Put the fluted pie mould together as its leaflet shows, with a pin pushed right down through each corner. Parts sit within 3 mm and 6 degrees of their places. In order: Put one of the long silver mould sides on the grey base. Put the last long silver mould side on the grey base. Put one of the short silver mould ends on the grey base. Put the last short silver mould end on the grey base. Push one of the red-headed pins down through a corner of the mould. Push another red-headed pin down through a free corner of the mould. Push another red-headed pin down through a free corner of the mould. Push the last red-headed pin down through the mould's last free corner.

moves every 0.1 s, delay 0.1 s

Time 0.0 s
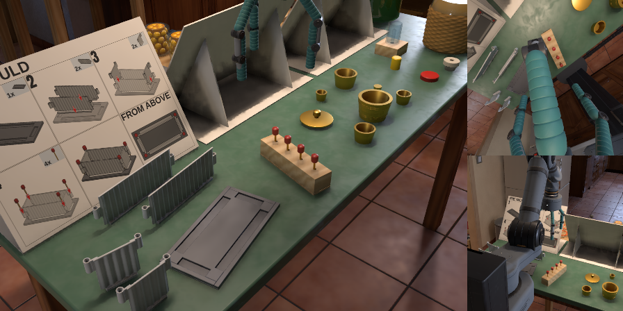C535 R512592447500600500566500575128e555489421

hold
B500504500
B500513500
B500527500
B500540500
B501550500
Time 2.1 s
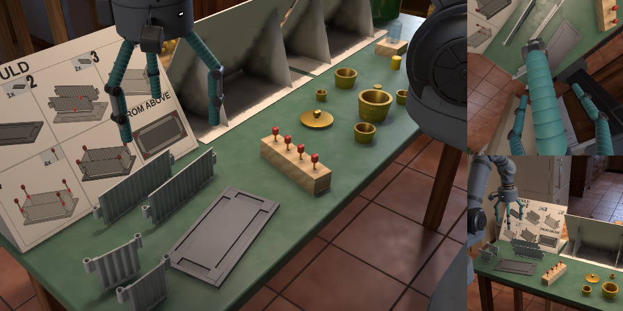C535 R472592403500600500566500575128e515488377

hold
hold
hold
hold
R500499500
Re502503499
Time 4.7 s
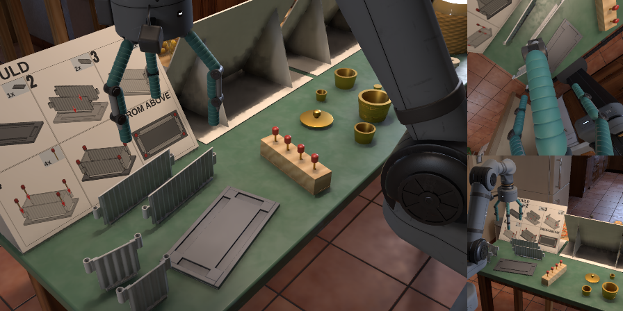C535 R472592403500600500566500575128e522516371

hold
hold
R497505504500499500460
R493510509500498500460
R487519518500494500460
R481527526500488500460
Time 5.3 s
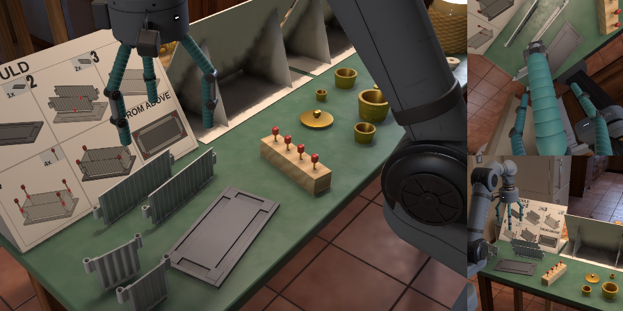C535 R468596407500600500562500578115e518519375

R476533532500481500460
R473537535500475501460
R474539534501473501460
R476538531501474501460
R480537524501480501460
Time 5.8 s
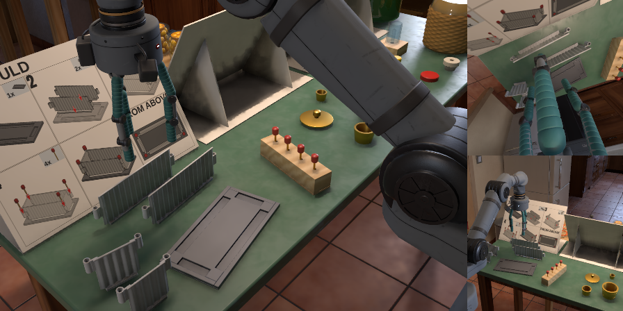C535 R457614422501600500528500596074e505536387

R486535518501487502460
R492527510501493502467
R496517505501497501500
R498508502
hold
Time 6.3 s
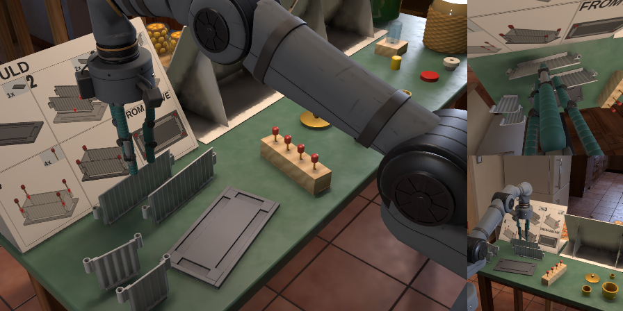C535 R452628428500600500511500599029e499552393

hold
hold
R499505499
R499511499
R499518499
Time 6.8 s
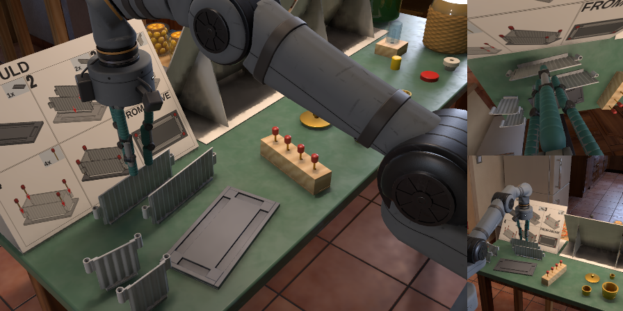C535 R451630428500600500511500599028e499552393

R499522500
R500519500
R500513501
R500506500
hold
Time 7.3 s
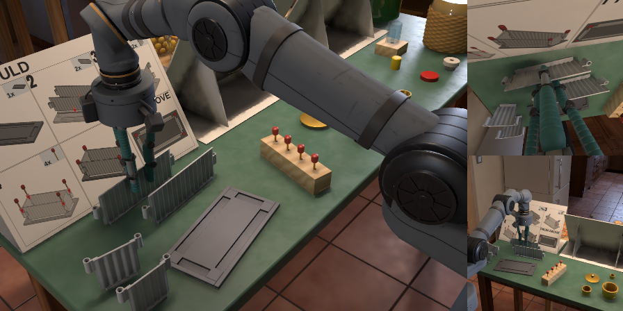C535 R451639428500600500511500599028e498555394

hold
R500500500500500500472
hold
hold
hold
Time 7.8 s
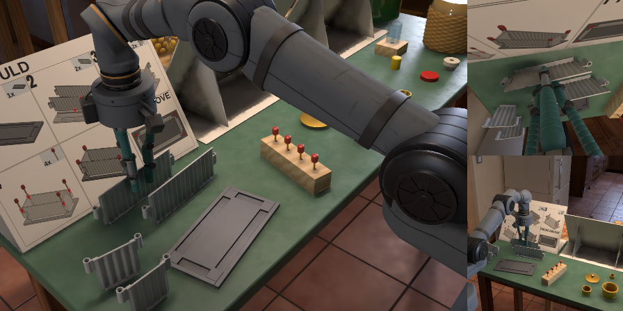C535 R451639428500600500511500599017e498555394

hold
hold
hold
hold
hold
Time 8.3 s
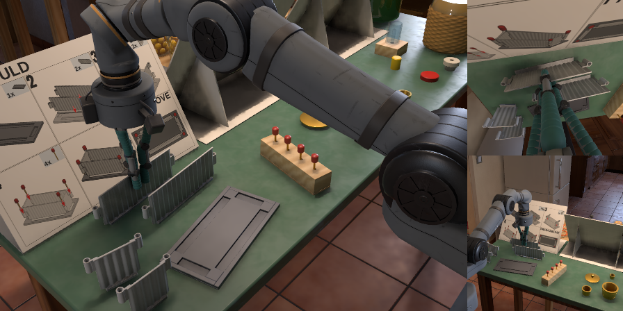C535 R451639428500600500511500599008e498555394

hold
R500493500
R501485500
R503474499
R505466497500499500500
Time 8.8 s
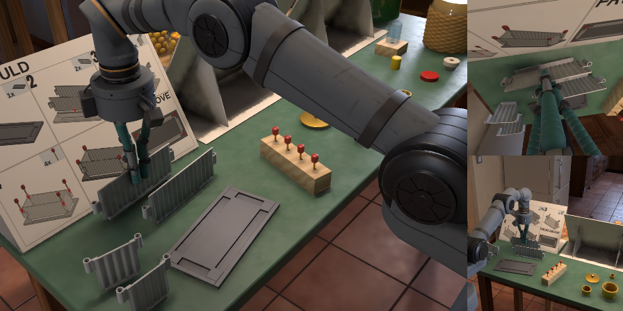C535 R451635428500600500511500599008e498554393

R509465495500498500500
R513469492
R517475489499498499500
R521481486499497499500
R526487485
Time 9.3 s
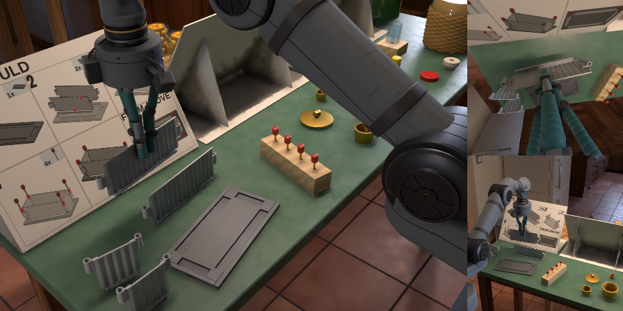C535 R458618424499600501508499600008e504540390

R530492483500498500500
R532498481500497500500
R531502480499497499500
R529508482
R524513485499498499500
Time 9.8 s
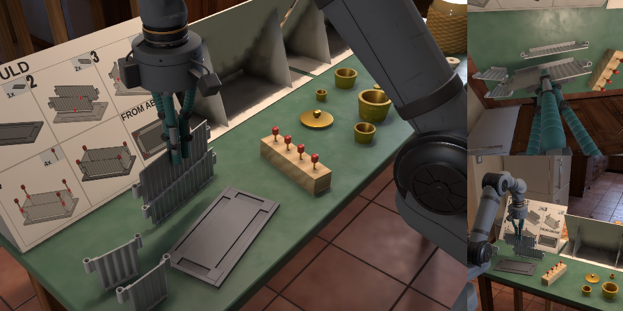C535 R474617415499600501503499600008e519524383

R520520489
R516525491499498499500
R511529493
R507530495500499500500e498509507
R504524498
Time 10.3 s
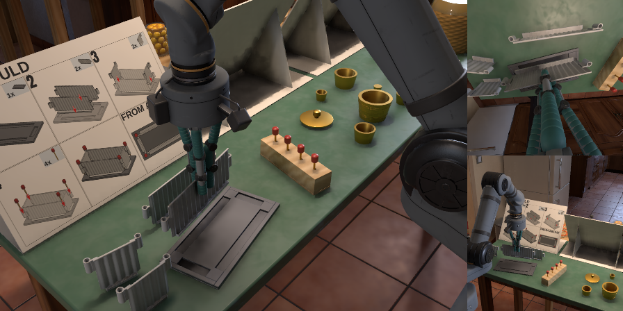C535 R483632410500600501500499600008e522523383

R502516500
R500508500
hold
hold
hold
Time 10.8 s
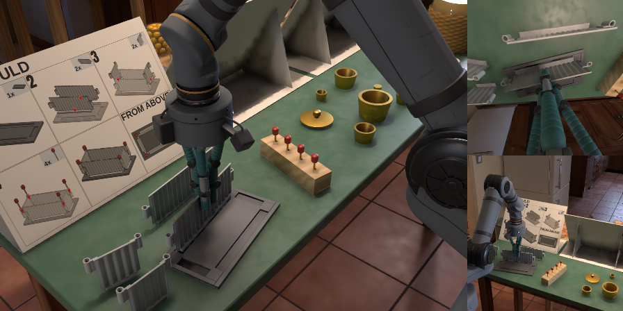C535 R483636410500600501500499600008e521525385

R500501500
R499502500500499501500
R499502500
R500502500
R501503500
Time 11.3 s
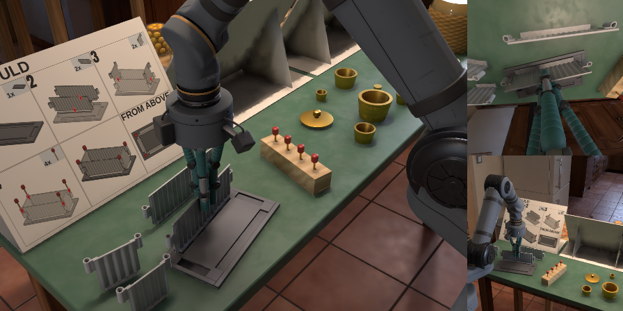C535 R483637410499600501499499600008e521525385

R500503500
R500503500
R500502500
R500501500
hold
hold
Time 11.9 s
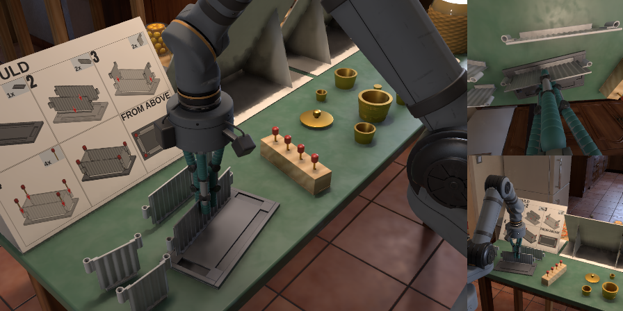C535 R483638410499600501499499600008e521525385

R500501500500500500521
R500500500
hold
hold
hold
hold
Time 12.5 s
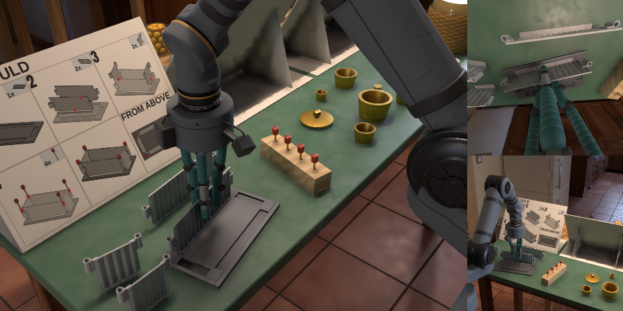C535 R483638410499600501499499600029e521525385

R500493500
R500484500
R499475501
R498471504500501500500
R492476515500503500500
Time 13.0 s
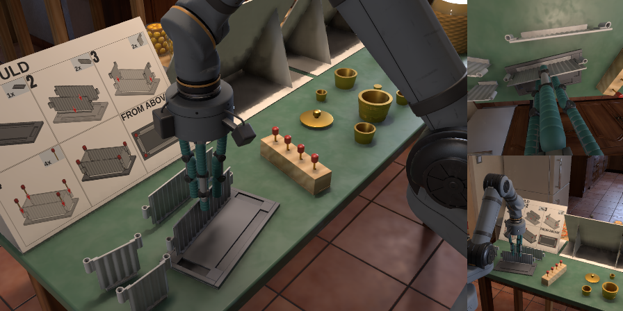C535 R483632410499600501499499600029e523523384

R485486527500504499500
R479496536499506499500
R478503539499507499500
R484509529
R491511516501502500500
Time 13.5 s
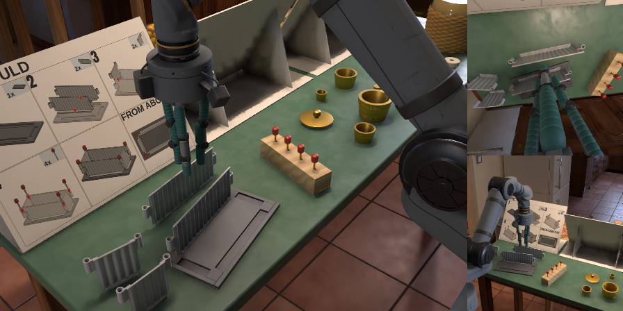C535 R475625424500600500508500600029e518530390

R496507506
hold
hold
hold
R500506500
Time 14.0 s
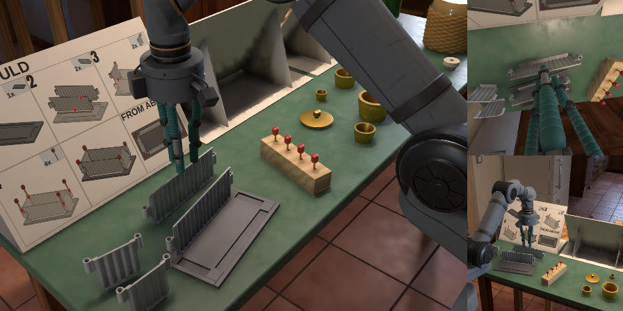C535 R472628428500600500509500600029e515534393

R500512500
R500519500
R500523500
R501520500
R500513500
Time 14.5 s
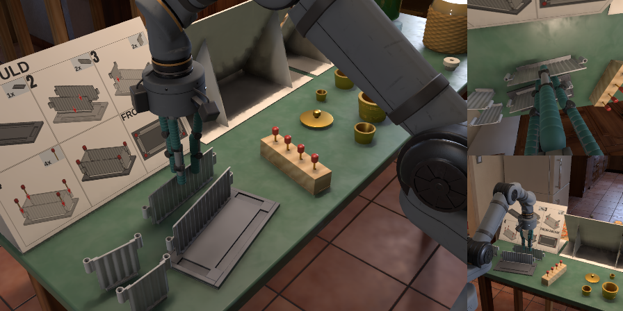C535 R472637428500600500509500600029e513538395

R500506500
hold
hold
R500500500500500500471
hold
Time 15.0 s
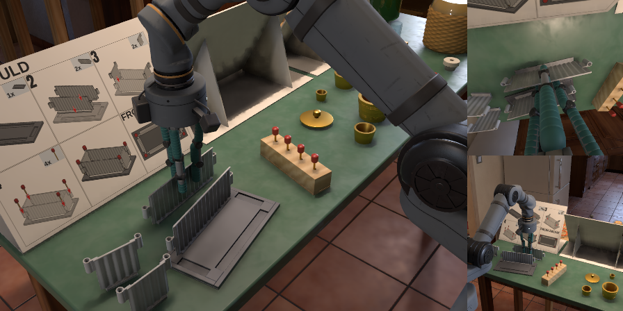C535 R472639428500600500509500600029e513538395

hold
hold
hold
hold
hold
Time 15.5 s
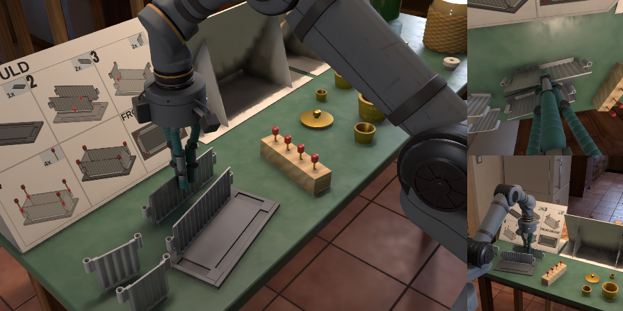C535 R472639428500600500509500600008e513538395

hold
hold
hold
R500493500
R500484499500502500500
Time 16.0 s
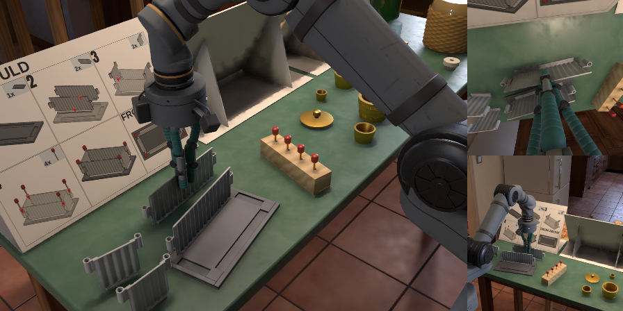C535 R472638428500600500509500600008e513538395

R501471499500511500500
R503462497500521500500
R504460495500531500500
R506464494500539500500
R507469492500544500500
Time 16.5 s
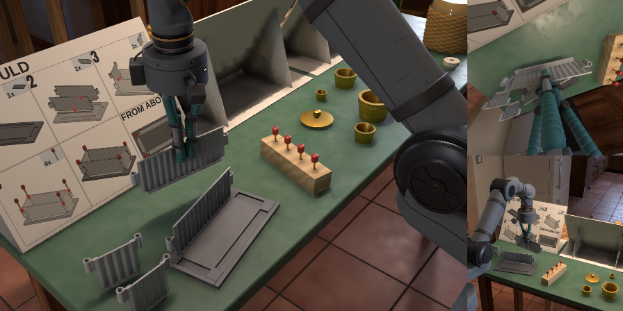C535 R474622427499600501545500589008e516531391

R510474489500545499500
R512479485499544499500
R515483484500543500500
R517488482500544500500
R519492479499544500500
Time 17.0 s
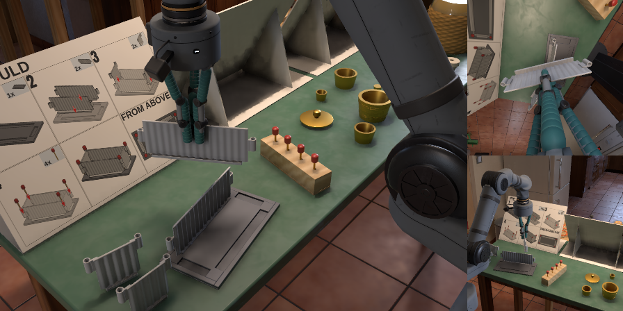C535 R480610420499600502596500527008e523521383

R520497478499545499500
R520502479500544499500
R518507479500544499500
R517511480500544500500
R516516483500545500500
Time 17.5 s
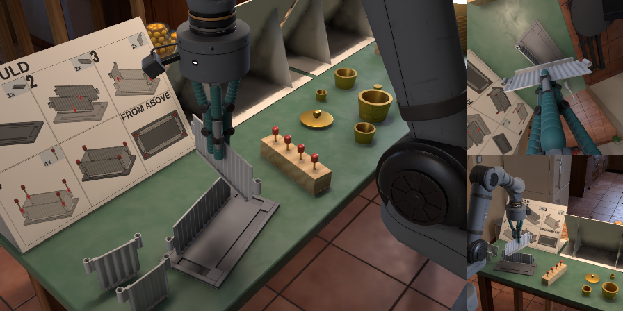C535 R492611408500600501579501439008e531512370

R513521486499545500500
R510527489499544499500
R508532491500541499500
R506536493501534500500
R504536496501526500500
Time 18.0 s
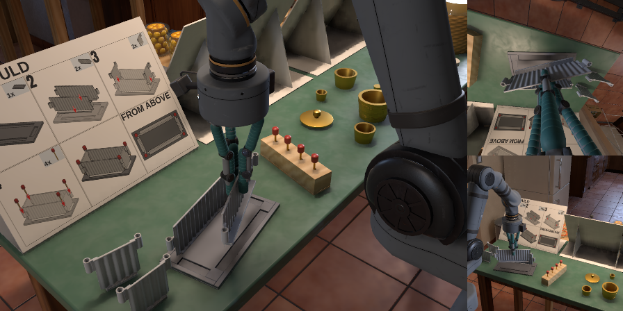C535 R497625402500600500520500402008e528513369

R502528498500514500500
R501518499500505500500
R501508500
R500501500
hold
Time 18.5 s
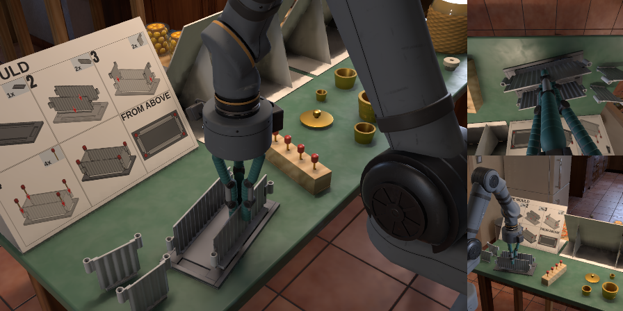C535 R498636402500600501501501400007e522517374

hold
R500501501
R500503501
R500503501
R500503501
R500503500
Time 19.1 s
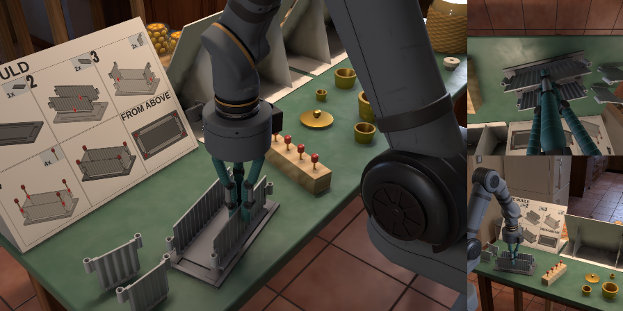C535 R498637402500600501502501400007e522517375

R500503500
R500503500
R500502500
hold
hold
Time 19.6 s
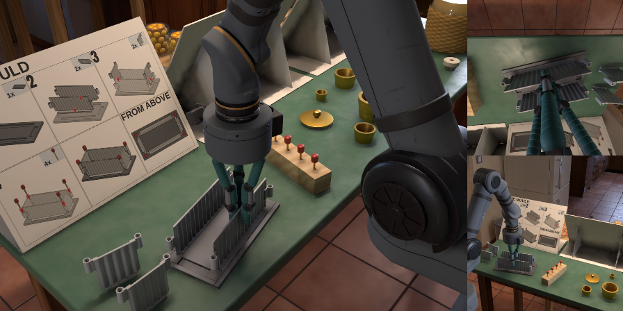C535 R498639402500600500501500400007e521518376

R500501500500500500521
hold
hold
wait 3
R500500499
hold
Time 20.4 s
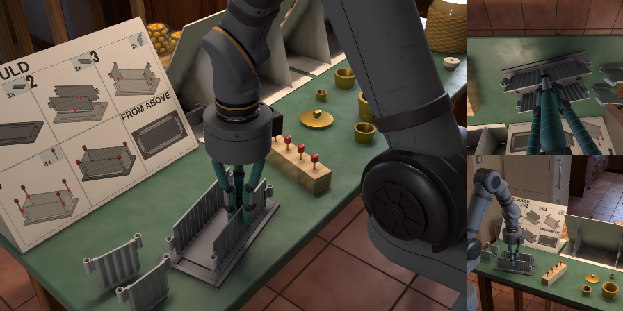C535 R498639402500600500501500400015e521518376

hold
hold
R500493500
R500485500
R500478500
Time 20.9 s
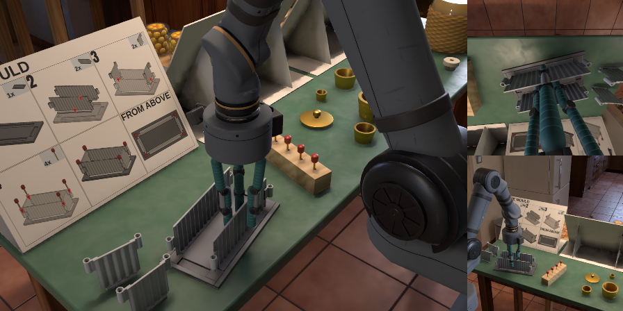C535 R498638402500600500501500400029e522517375

R497476498500499500500
R488481489500496500500
R478488477500490499500
R467494467500478499500
R460498460500468500500e483500481
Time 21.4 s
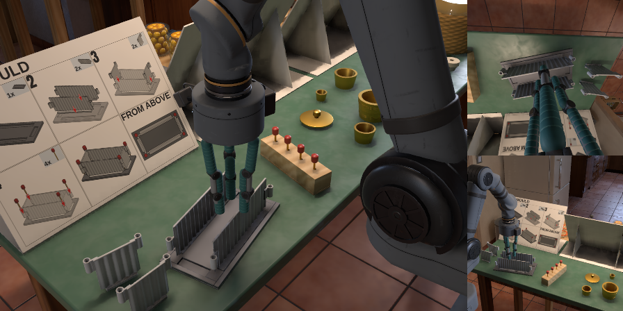C535 R491627395500600501513501401029e522513364

R459500457500464500500
R459500457499463500500
R461501460499469501500
R466502465499478501500
R478503477499488501500
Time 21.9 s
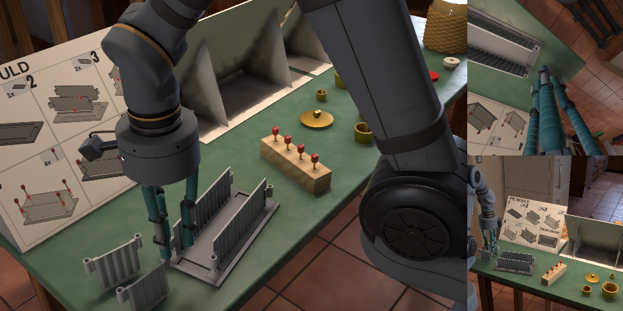C535 R472627374500600501565501424029e512515355

R488504487
R495503495
hold
hold
R500500501500500500500
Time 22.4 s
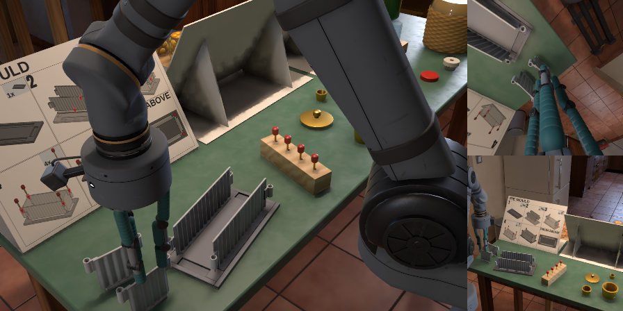C535 R465628367500600500573500432029e508517352

hold
hold
R500505499
R501512499
R500519500
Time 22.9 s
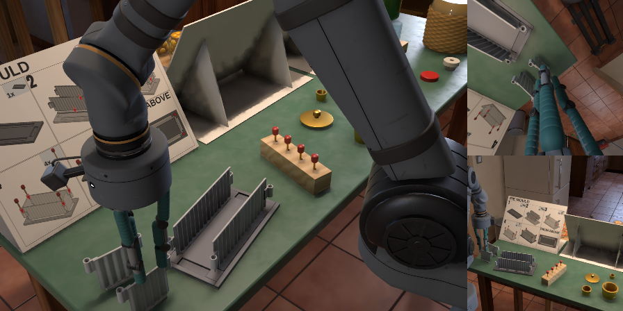C535 R465629367500600500573500432029e507517352

R500522501
R500519500
R500513500
R500506500
hold
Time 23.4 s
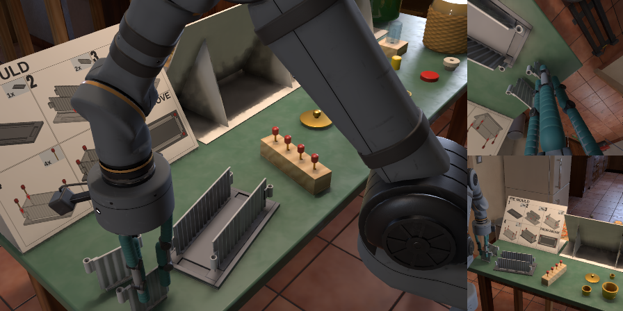C535 R465639367500600500573500432029e502521354

R500500500
R500500500500500500472
hold
hold
hold
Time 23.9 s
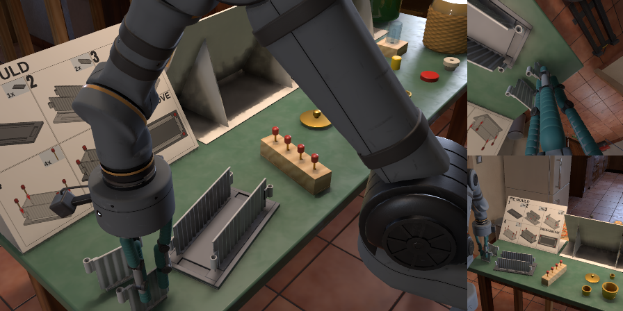C535 R465639367500600500573500432019e502521354

hold
hold
hold
hold
hold
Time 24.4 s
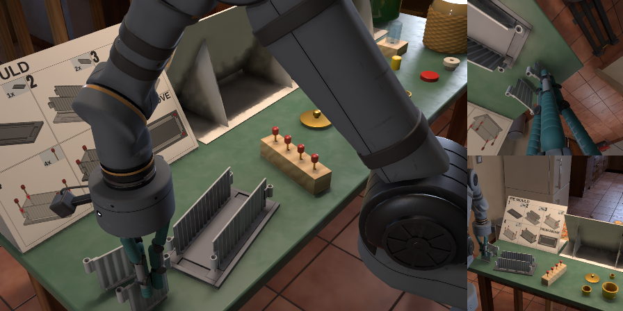C535 R465639367500600500573500432007e502521354

hold
R501493501500498500500
R502486502500493500500
R506485507500478500500
R509488511500463500500
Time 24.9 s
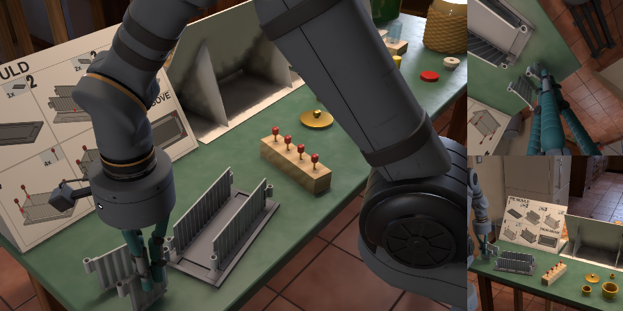C535 R466635368500600500579501439007e504520354

R511493513499457500500
R511496513499456500500
R510498513500454500500
R510499513500454500500
R510500513500454500500
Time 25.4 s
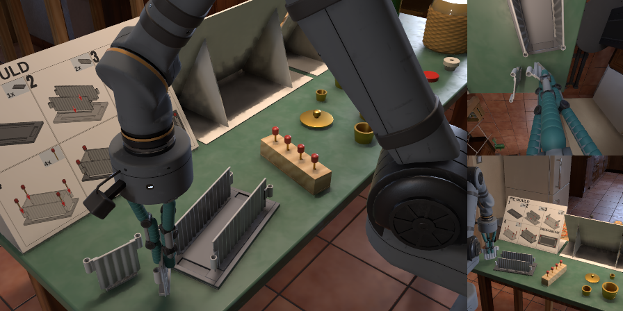C535 R471632375499600500599500517007e510517359

R510501513500455500500
R511502514500455500500
R512504514500457500500
R510507511500470500500
R507510507500486500500
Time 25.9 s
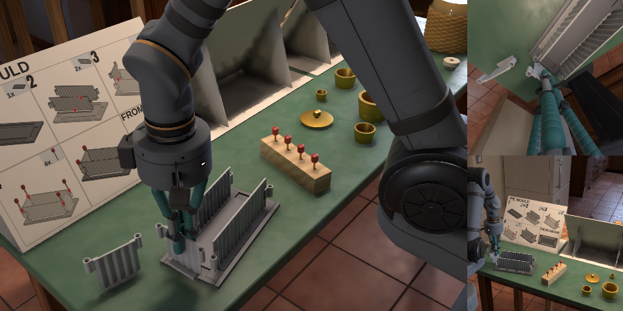C535 R477634382499600500556500583007e515518366

R503507503500495500500
hold
hold
R501500504
R502501507
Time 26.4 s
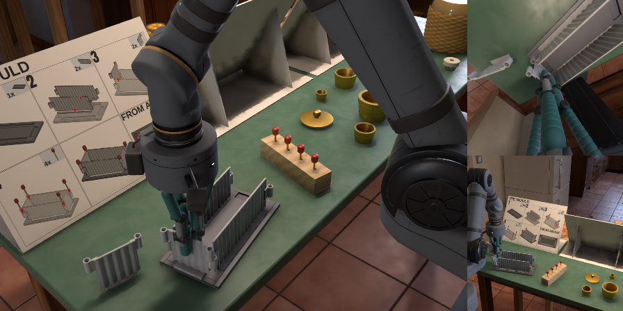C535 R478636384499600500549500587007e515519368

R502501508
R502501507
R501502504
R501503501
R500503500
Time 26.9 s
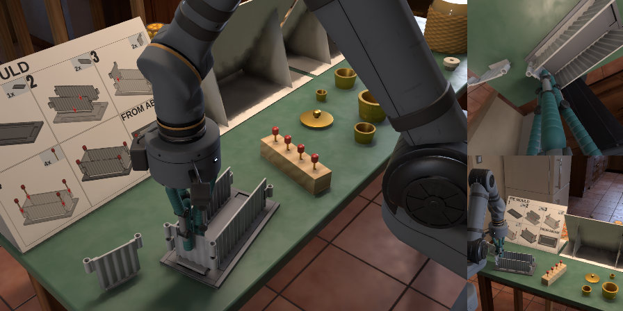C535 R479637387499600500549500587007e515519370

R500503500
R500503500
R500503500
R500502500
hold
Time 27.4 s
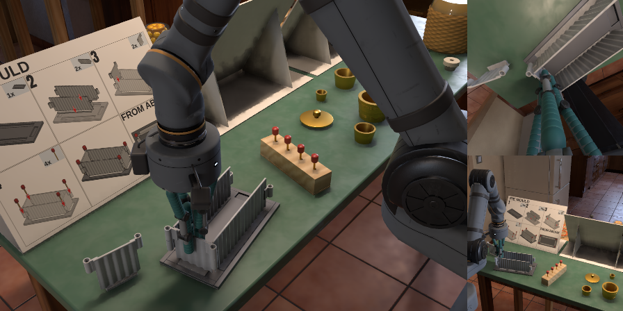C535 R479639387500600500549500587007e514520371

hold
R500501500500499500521
R500500500
hold
hold
hold
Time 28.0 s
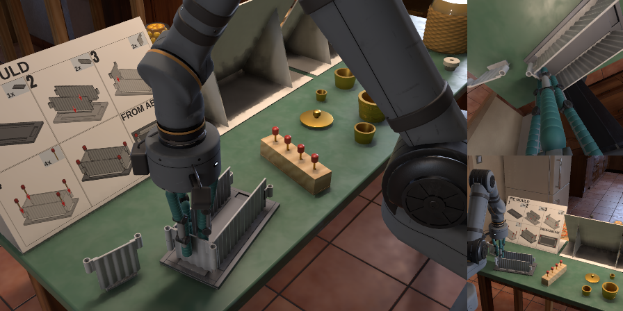C535 R479639387500600500549500587026e514520371

hold
R500494500
R500487500
R500479500
R498476499
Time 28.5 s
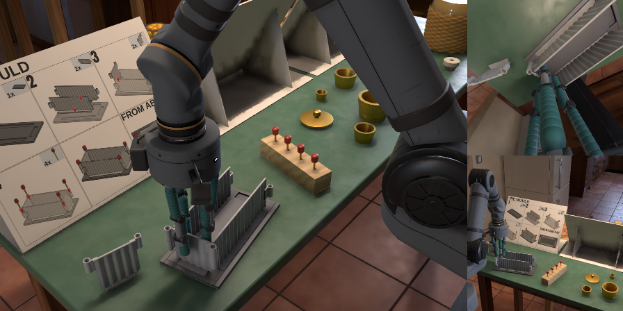C535 R479636387499600500549500587028e516519370

R487480497
R475487494500498500500
R461494490500495499500
R452498488500494499500
R453501487500494500500
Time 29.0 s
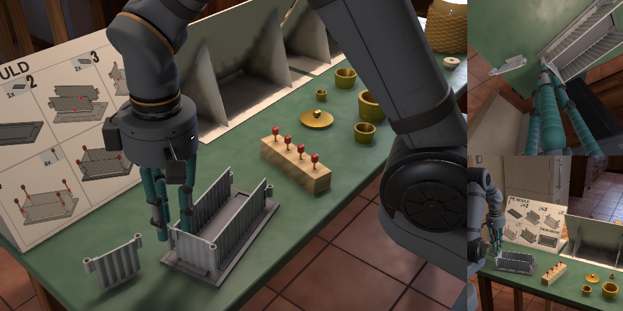C535 R466627384500600500545500590028e509521365

R460502489500495501500
R473503493
R485504497
R494503499
hold
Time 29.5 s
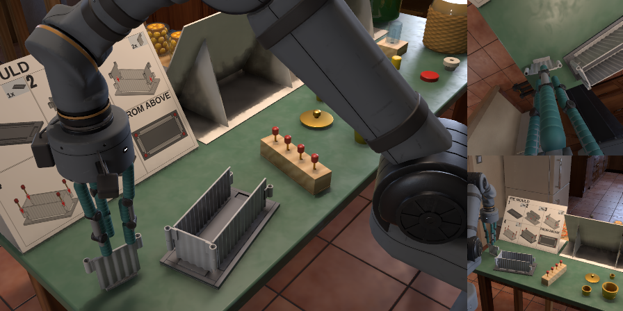C535 R451628379500600500540500592028e500526363

hold
hold
R500505500
R501511500
R501519500
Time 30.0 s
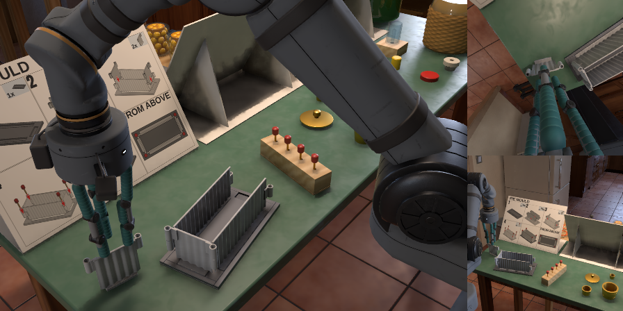C535 R451629379499600500540500592028e500526363

R500522500
R500519500
R500513500
hold
R500502500
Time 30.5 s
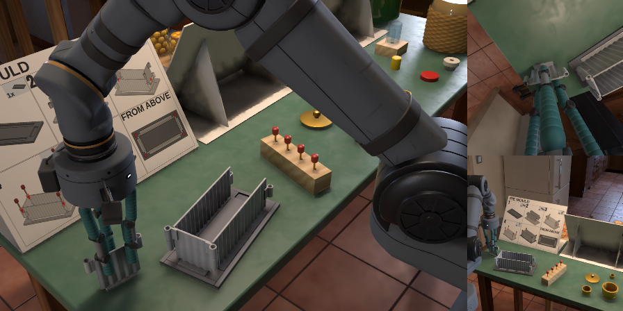C535 R451638379500600500540500592028e497530365

R500500500
R500500500501500500472
hold
hold
hold
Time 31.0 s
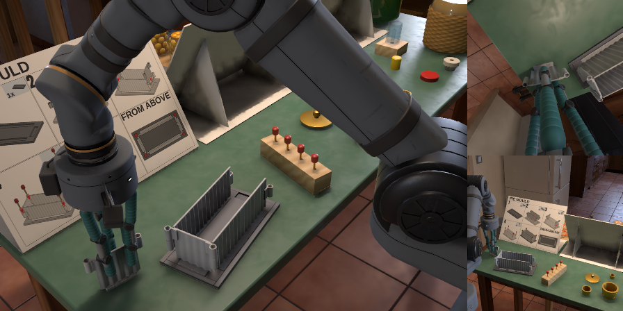C535 R451639379499600501540500592021e497530364

hold
hold
hold
hold
hold
